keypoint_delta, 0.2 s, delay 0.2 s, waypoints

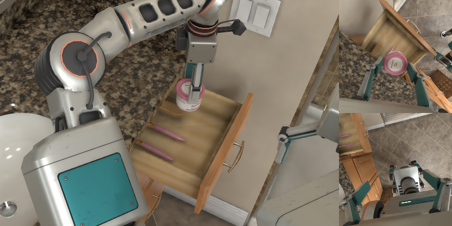R 305 655 417, 0 100 0, 90 0 -44, 144. L 121 852 786, -1 100 -1, 5 -1 -100, 71. Camera 1097, 6 77 63, 100 -8 0

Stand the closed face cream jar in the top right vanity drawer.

R500500500500501501500501501 L557577516465500518540499485
